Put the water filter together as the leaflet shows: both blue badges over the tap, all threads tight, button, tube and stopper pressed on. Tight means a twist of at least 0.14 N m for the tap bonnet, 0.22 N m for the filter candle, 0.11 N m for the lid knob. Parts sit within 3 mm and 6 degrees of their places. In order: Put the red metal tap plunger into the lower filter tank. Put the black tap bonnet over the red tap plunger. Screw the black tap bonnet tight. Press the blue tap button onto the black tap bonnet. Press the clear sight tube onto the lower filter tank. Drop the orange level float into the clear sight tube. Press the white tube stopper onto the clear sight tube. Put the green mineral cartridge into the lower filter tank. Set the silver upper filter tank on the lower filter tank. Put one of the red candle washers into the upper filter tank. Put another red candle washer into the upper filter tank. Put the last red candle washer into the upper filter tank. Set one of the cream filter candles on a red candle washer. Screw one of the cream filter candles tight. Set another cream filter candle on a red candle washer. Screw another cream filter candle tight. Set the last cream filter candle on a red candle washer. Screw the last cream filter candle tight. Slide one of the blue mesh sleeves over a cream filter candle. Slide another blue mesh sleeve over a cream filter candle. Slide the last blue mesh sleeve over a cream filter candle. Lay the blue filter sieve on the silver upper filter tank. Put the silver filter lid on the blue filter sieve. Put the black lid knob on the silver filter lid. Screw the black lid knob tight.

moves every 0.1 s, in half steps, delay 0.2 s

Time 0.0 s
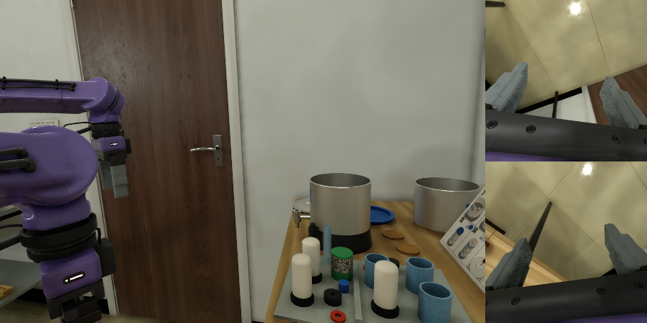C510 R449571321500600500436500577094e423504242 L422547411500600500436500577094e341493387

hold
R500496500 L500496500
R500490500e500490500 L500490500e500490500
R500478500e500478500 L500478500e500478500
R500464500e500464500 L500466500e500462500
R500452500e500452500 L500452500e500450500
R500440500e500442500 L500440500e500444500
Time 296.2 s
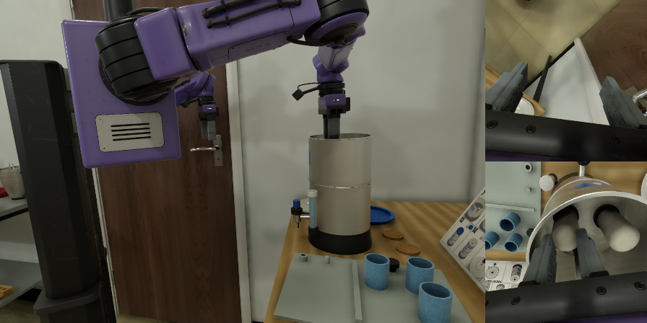C510 R561529440501600500523500597029e535468360 L466528528500600500464500593094e389503535

R499514499501666501500
R499514499501666501500
R500514500501666501500
R500514500501666501500
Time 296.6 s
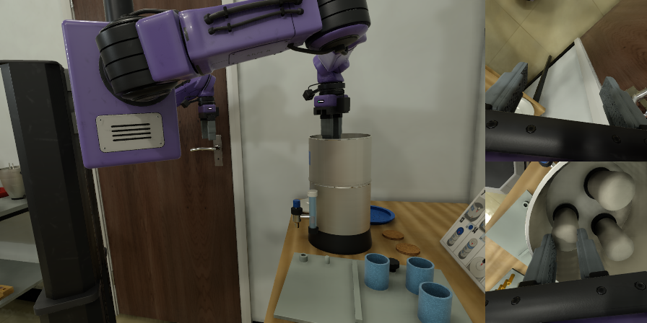C510 R561529439500600500588500547029e536471359 L466528528500600500464500593094e389503535

R500512500500666500497e506532500
R500512500500666500500
R500512500500666503500
R500512500501666501496
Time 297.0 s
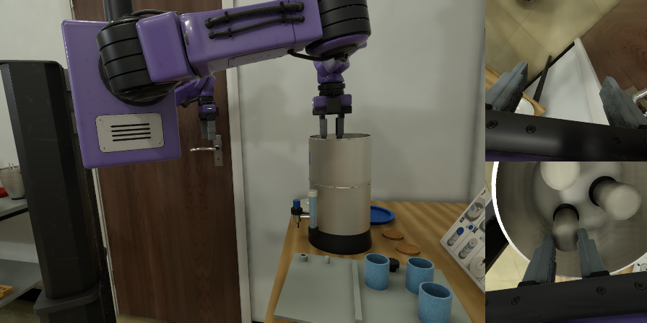C510 R561530439501600500593499464030e536474359 L466528528500600500464500593094e389503535

R500512500501666501509
R500514500499666501500
R500514500500666503500
R503502500500496500500
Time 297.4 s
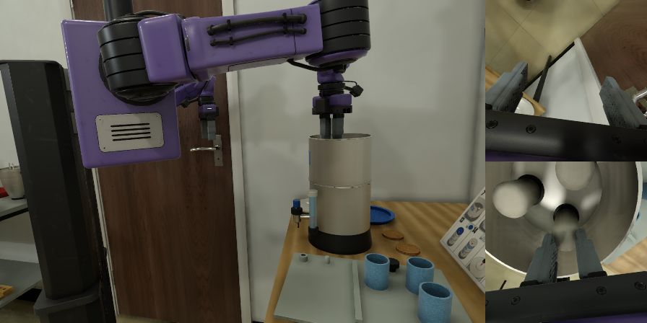C510 R561529440501600501534500406029e537478359 L466528528500600500464500593094e389503535

hold
hold
hold
hold
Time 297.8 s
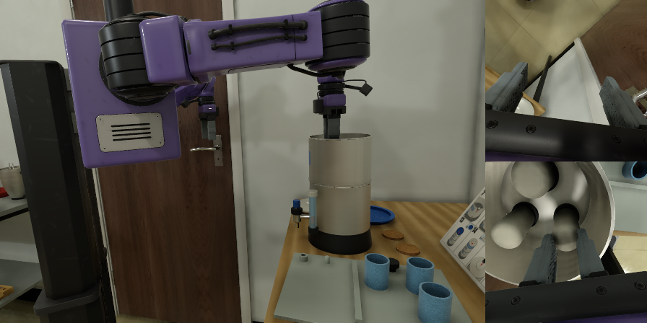C510 R561529440501600500513500401029e537477359 L466528528500600500464500593094e389503535

hold
hold
R500494500501500501508
R500488500500500503500
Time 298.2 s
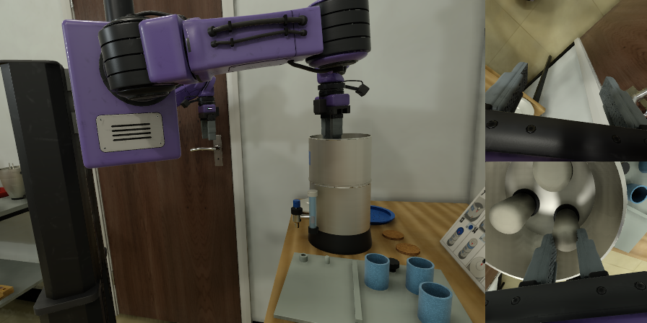C510 R561529440501600500526500403029e537477359 L467528528500600500464500593094e389503535

R500486500
hold
hold
hold
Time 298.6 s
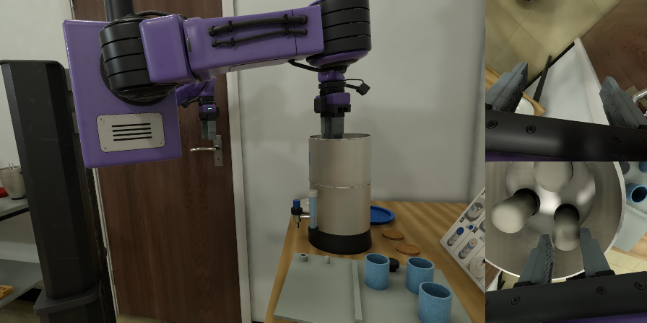C510 R561528440500600500526500403037e537476359 L467528528500600500464500593094e389503535

hold
R497502500500470500500
R496504499500438500500
R496504499500398500500
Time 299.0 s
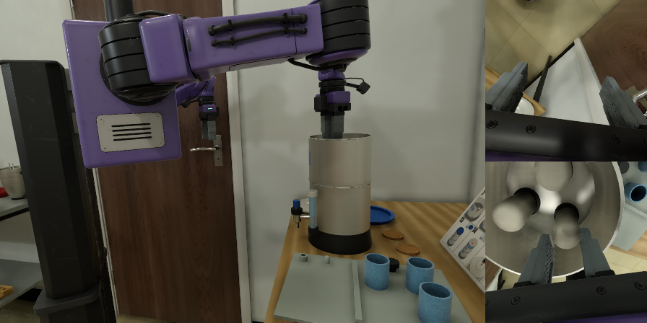C510 R561528440500600500528500404037e537476359 L467528528500600500464500593094e389503535

R499502499500374500500
R500500500500358500500e497484500
R500500500500350500500
R500500500500348500500
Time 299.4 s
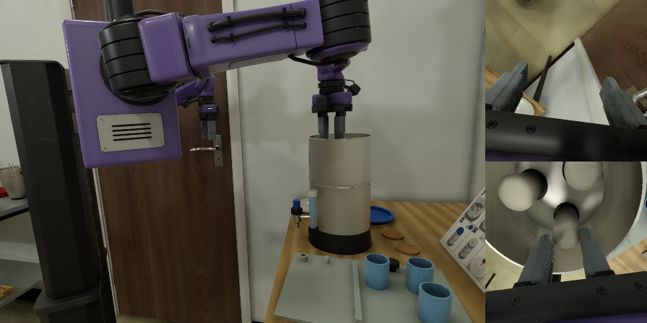C510 R561528439500600500576500435037e536473359 L467528528500600500464500593094e389503535

R500500500500348500500
R499500499500348500500
R500500500500348500500
R500500500500346500500
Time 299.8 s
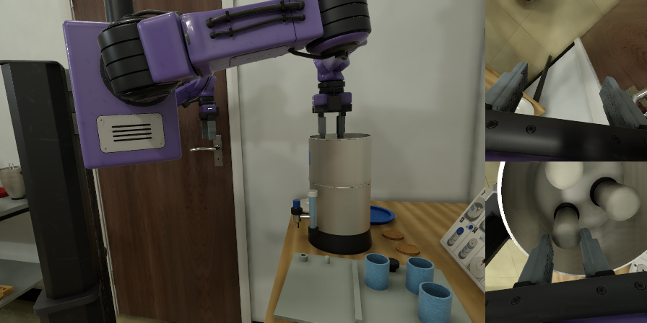C510 R561528440500600500600500508037e536471360 L467528528500600500464500593094e389503535

R500500500500346500500
R500500500500346500500e499490501
R500500500500348500500
R500500500500348500500
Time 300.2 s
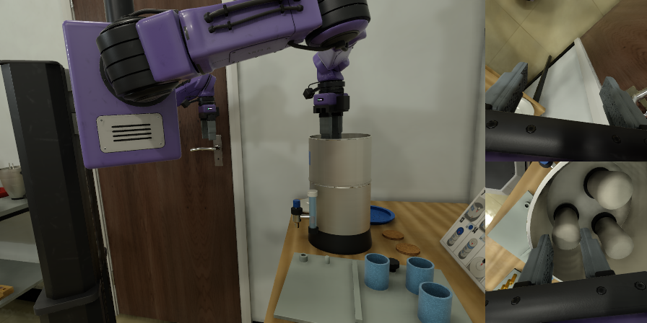C510 R561528440500600500563500577037e535468360 L467528528500600500464500593094e389503535

R501500499500350500492
R499500499499360501500
R500500500500378500500
R500506500500416500500
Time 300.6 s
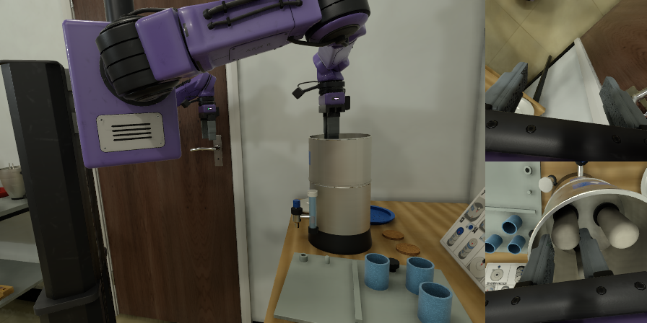C510 R561528440500600500490500599029e535466360 L467528528500600500464500593094e389503535

R500514500500452500500
R500516500
R499516499500500500500
R500514500500532500500
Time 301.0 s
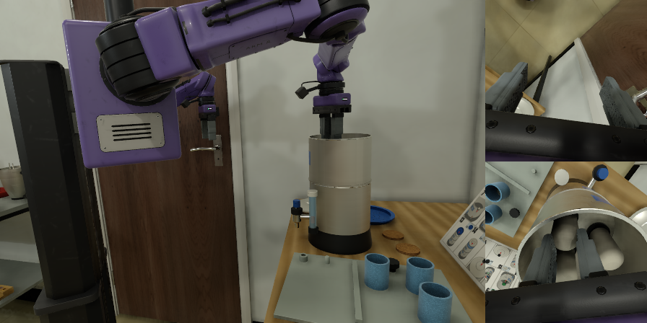C510 R561529440500600500455500589029e535466360 L467528528500600500464500593094e389503535

R500514500500568500500
R501512499499608501500
R500512497500636503500e506522497
R499512499501654501500e506524497
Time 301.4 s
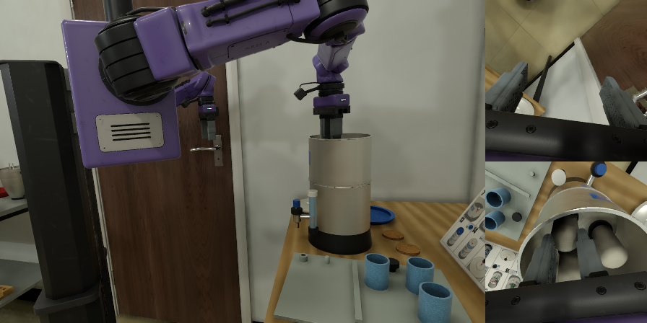C510 R561529440501600500478500598029e535466360 L466528528500600500464500593094e389503535

R499512499501662501500e506526494
R499512499501666501500e506526494
R499512499501666501500e506528497
R499512499501666501500
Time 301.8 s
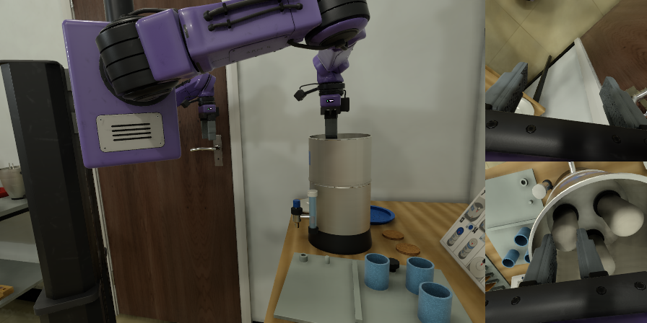C510 R561529440500600500555500584028e536469360 L467528528500600500464500593094e389503535

R497514500500666500500
R497512500500666500500
R497512500500666500500
R497512500501666501500
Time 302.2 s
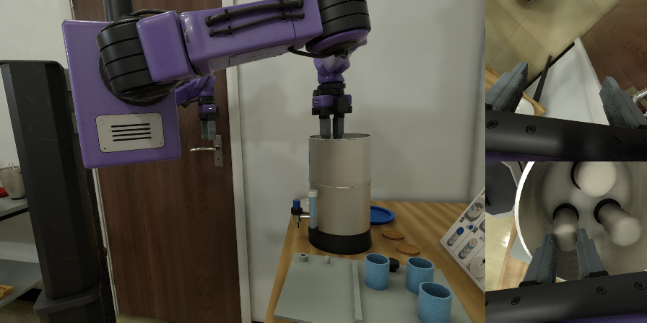C510 R561530439500600500599500513029e536472360 L467528528500600500464500593094e389503535

R499514501501666501500
R499514501501666501500
R500512503499666501500e503534500
R500512503499666501500
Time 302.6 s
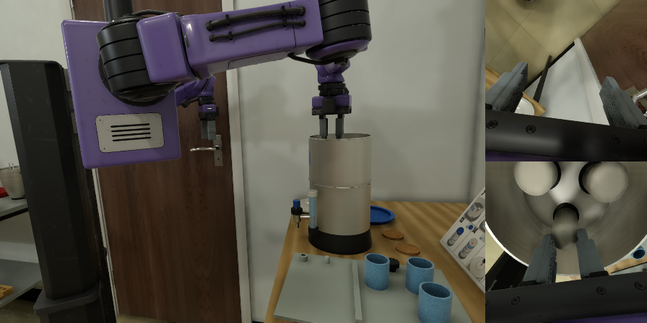C510 R561530439500600501575501434029e536475359 L466528527500600500464500593094e389503535

R500512503499666501500
R501512501500666500500
R501512501500666500500
R501512501501666501500
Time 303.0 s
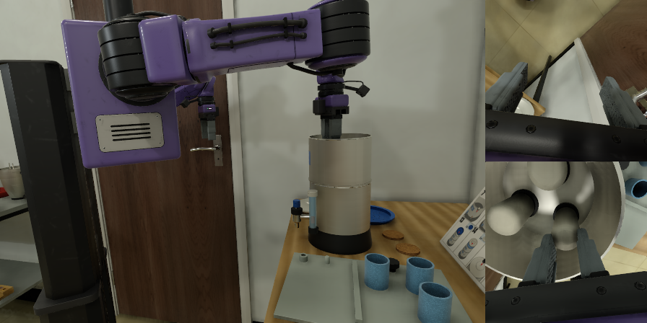C510 R561530439500600500500500400030e537479359 L466528528500600500464500593094e389503535

R500512500501666501500
R501512499501666501500
R501512499501666501500
R501512499500666503500e497542506
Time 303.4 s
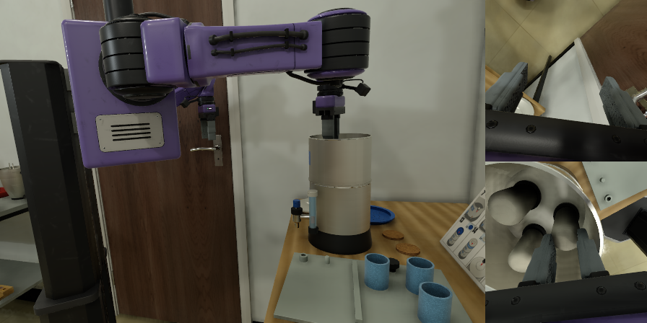C510 R561530440501600501424501434030e537483359 L466528528500600500464500593094e389503535

R500512497500664503500
R500512497500652503500
R499512499499632501500
R499512499499594501500
